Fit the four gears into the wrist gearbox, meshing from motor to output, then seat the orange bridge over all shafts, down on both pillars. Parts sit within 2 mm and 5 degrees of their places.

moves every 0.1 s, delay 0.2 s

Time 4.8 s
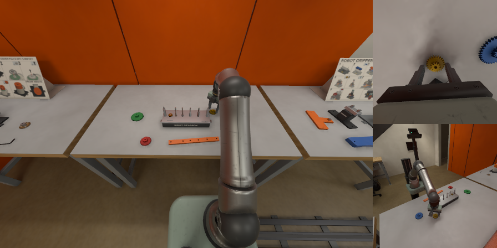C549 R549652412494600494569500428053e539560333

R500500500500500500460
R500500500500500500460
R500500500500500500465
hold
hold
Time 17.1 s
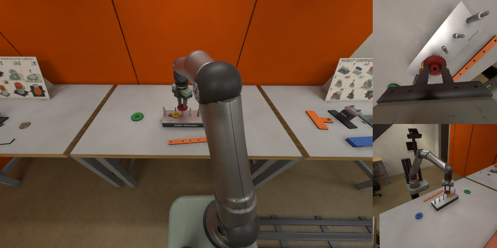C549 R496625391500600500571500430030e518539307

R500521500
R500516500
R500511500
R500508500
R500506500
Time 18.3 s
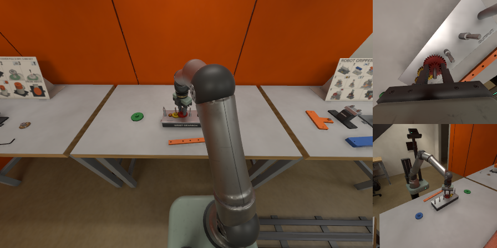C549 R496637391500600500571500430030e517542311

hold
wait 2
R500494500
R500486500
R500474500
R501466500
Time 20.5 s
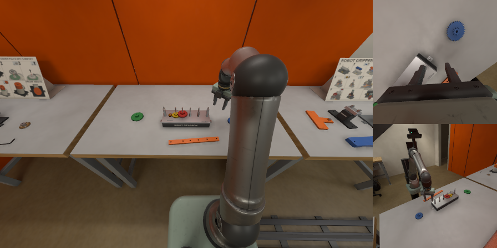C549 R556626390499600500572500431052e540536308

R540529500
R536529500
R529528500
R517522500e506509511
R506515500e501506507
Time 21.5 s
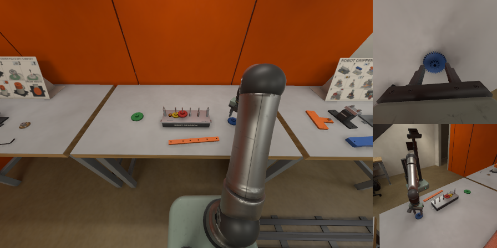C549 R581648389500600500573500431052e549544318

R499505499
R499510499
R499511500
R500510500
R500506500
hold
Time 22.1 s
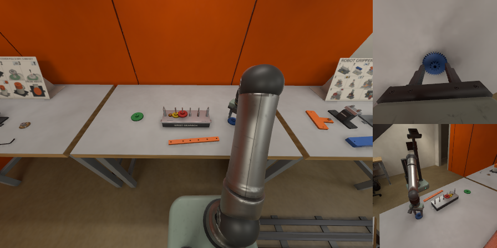C549 R580652389500600500573500431052e549546319

hold
R500500500500500501460
R500500500500500501460
R500500500500500500460
R500500500500500500474
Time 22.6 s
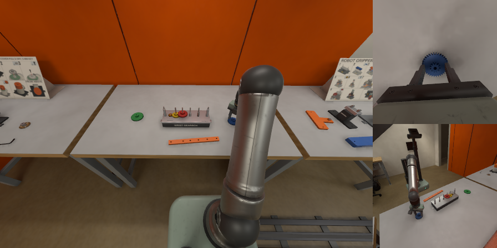C549 R580653389499600500573500431027e549546319

hold
hold
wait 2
R500493500
R498484500
R489473500
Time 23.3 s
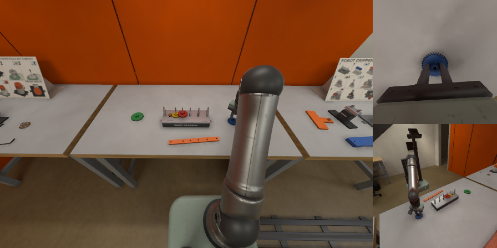C549 R580653389499600500573500431026e549545319

R479464501
R470461501
R464462500500499500500
R461464500
R459465500
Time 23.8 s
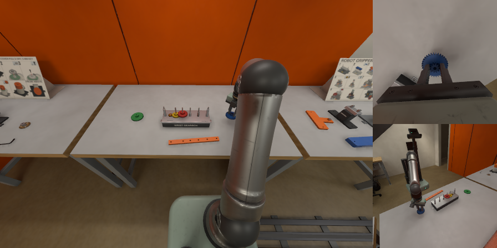C549 R570635389500600500573500431026e543538310

R456470501
R452476501
R449486501499499500500
R447494501
R446499501
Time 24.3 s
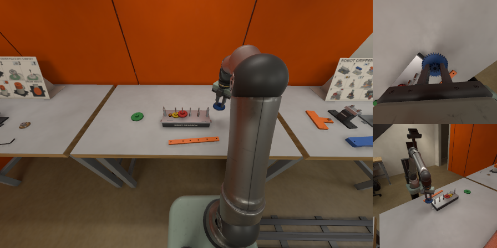C549 R545619390500600500573500432026e534534304

R446500500
R449500501500499501500
R454500501
R466500500
R479500500
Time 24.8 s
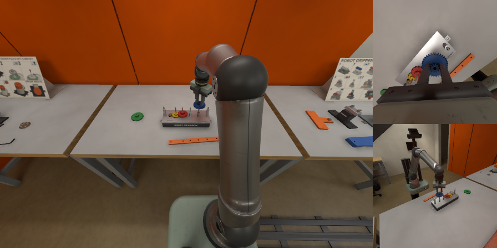C549 R516618390499600499574500433026e525535304

R491500501
hold
hold
hold
hold
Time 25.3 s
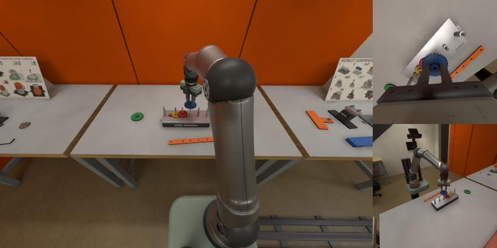C549 R508618390499600499574500433026e523536304

R500505500
R500511499
R500511499501500499500
R500508500
R500508500
R500510500
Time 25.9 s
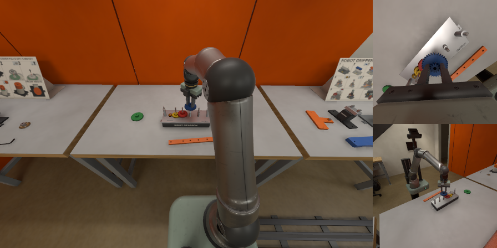C549 R508623390500600500574500433026e523536305

R500515500
R500521500
R500519500
R500513500
R500509500
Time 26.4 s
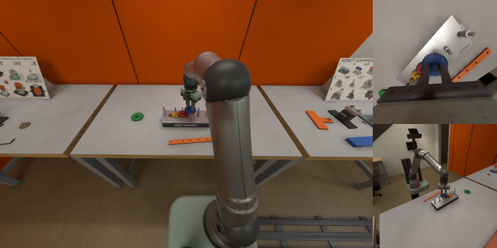C549 R508631390500600500574500433026e522538307

R500507500
R500504499
hold
hold
R500501500499499500526
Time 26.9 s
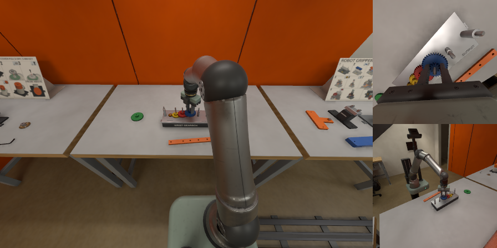C549 R508634390500600501574500433026e522539308

hold
R500500500500500500500
hold
hold
hold
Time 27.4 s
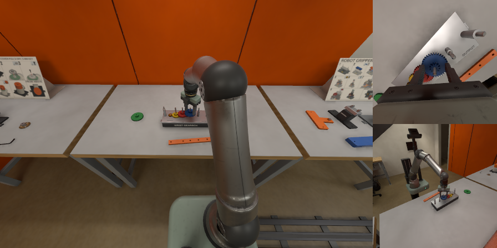C549 R508635390500600500575500434052e522539309

R500493500
R500485500
R499474500
R497467500500499500500
R486471501501496500500
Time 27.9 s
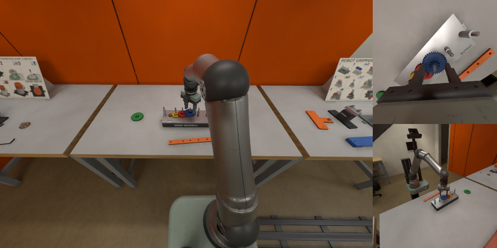C549 R508626390500600500575500434052e522537306

R473482503501492500500
R461492505501488500500
R453499506502485500500
R449502505502484500500
R448502505502484500500
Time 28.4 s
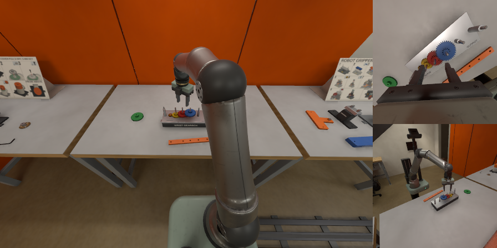C549 R492619392500600502585502448052e518539307

R448502506503484500500
R448502506503484500500
R448504505503484500500
R448506506503484500500
R449512505503485500500
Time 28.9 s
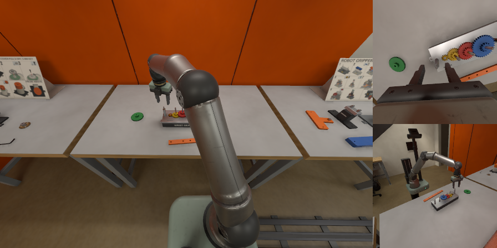C549 R463620395499600507597503477052e506547313

R452518505502485500500
R454523505502485499500
R456527506503486499500
R456529505503487500500
R458528505503487500500
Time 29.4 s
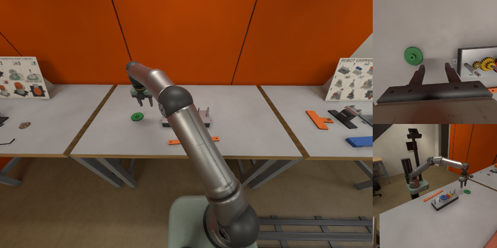C549 R436631398498599510600502505052e492564320

R462528504502488499500
R468527503502490499500
R481522502
R492516501501498500500
R499508501
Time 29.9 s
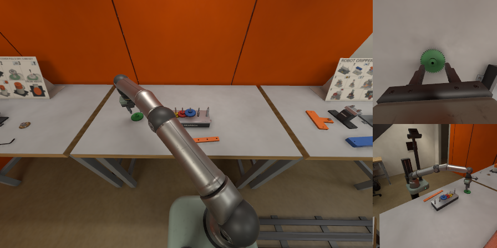C549 R418646400497599513597500524052e480586324

hold
hold
hold
hold
R500504500
R500509500
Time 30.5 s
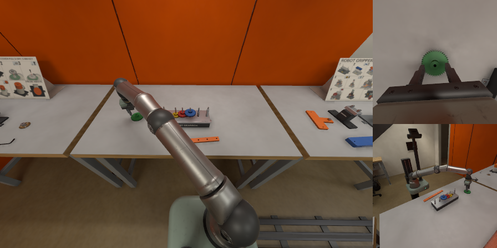C549 R418648400497599514597500525052e480586325

R500512500
R500511500500500501500
R500506500
hold
R500500500
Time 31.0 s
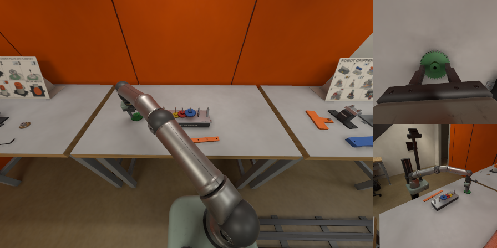C549 R418652400496599514597500525052e480587325

R500500500500500500460
R500500500500500500460
R500500500500500500466
hold
hold
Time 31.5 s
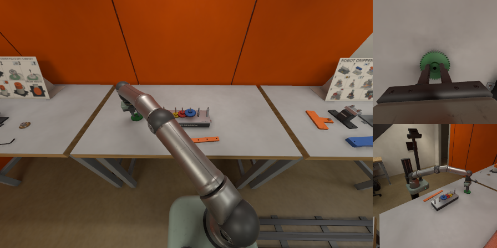C549 R418652400496599514597500525024e480586325

hold
R500494500
R502486500500501500500
R510475499500503500500
R520467498500506500500
R530464497500509500500
R538467496499511500500
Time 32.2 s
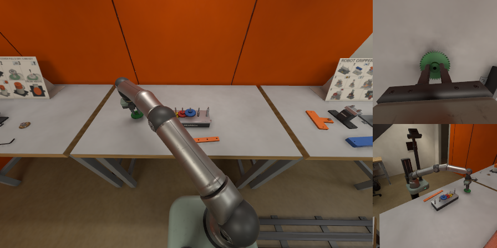C549 R422643400497599514598500520024e483578323

R542468496499512500500
R542468496500512499500
R542470496500512499500
R544473497500513500500
R547478496500514500500
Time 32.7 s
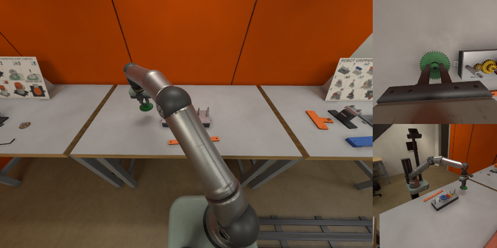C549 R444625398500599514600500498024e496556316

R549486495499514499500
R550493495499515500500
R551497496500515500500
R553499495500515499500
R552500495500515499500
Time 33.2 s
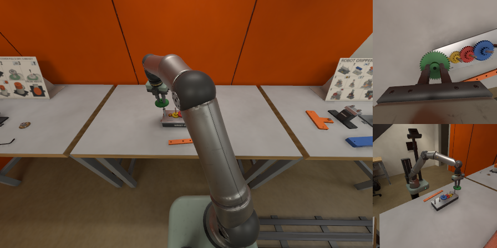C549 R475618395504599514595501468024e509542308

R552499495500515500500
R552499495500515500500
R551499496500515500500
R551500495500515500500
R549500495499514500500
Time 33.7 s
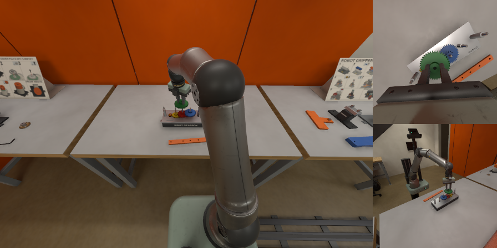C549 R501618392507599512583501444024e519535301

R543499496499513500500
R531499497500509499500
R519499498500506499500
R508500499
hold
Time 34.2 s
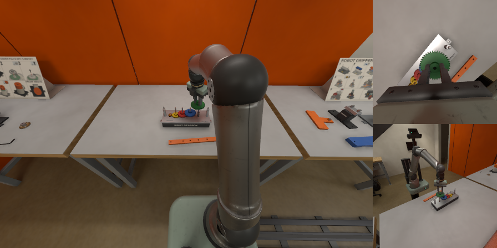C549 R521618390510599510569500428024e525532299

R500500500
hold
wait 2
R500505500501500500500
R500510500
R500510500
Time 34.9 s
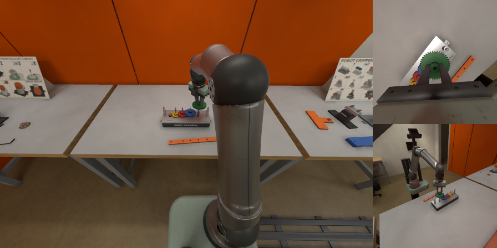C549 R521618390510599510569500428024e525533299

R500508501
R500507500
R500507500
R500511500
R500516500
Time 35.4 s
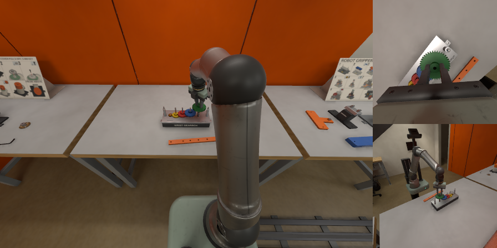C549 R521623390510599510569500428024e524533300

R500515500
R500511500
R500508500
R500506500
R500503500
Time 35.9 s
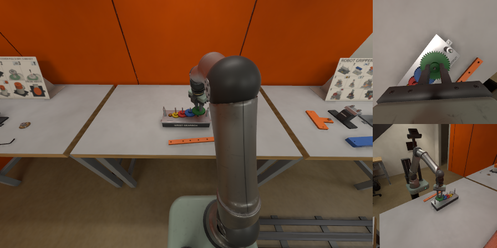C549 R521630390510599510569500428024e523535302

hold
hold
R500501500500500500528
hold
hold
hold
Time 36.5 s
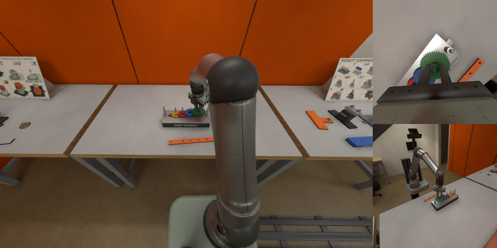C549 R521631390510599511569501428042e523535303

hold
hold
R500493500
R500485500
R499476497500501501500
R498473493500504501500
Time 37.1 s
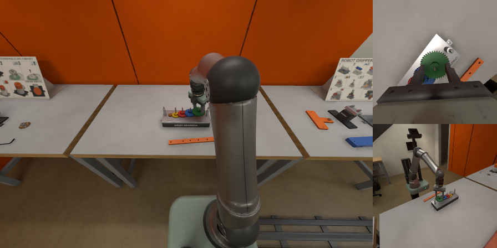C549 R521628390510599511569501428052e524534301

R497482482499509502500
R494496471499514503500
R493507465499517504500
R493514463498517504500
R493521463498518504500
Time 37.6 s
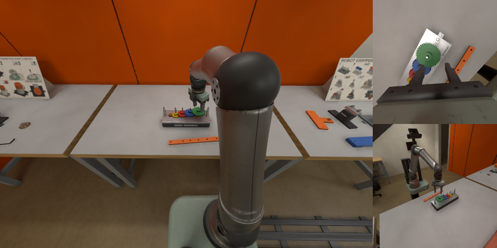C549 R519622379507599508553503415052e526529291

R492526463498518504500
R493531463497517503500
R493535465497517503500
R494536468498516503500
R495534473498513503500
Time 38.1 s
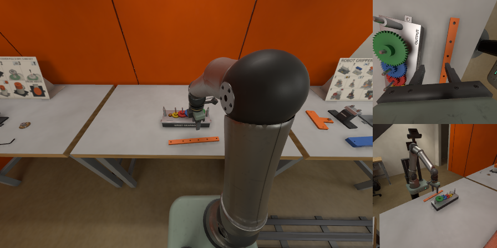C549 R515637358502600502522502402052e526526284

R497527484499508502500
R498518494
R499508498
hold
hold
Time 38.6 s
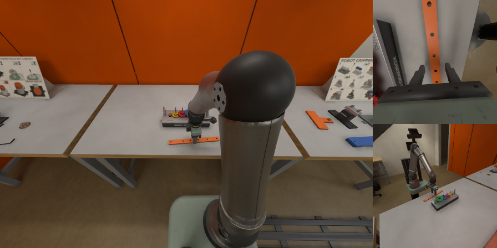C549 R513650350500600501509501400052e524528287

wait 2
R500505500
R500510500
R500512501499500500500
R500510501
R500506500
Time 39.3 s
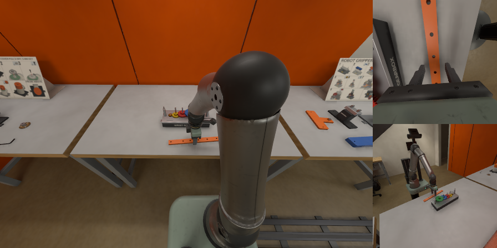C549 R513653350500600500509500400052e523529289

hold
R500500500
R500500501500500500460
R500500500500500500460
R500500500500500500463
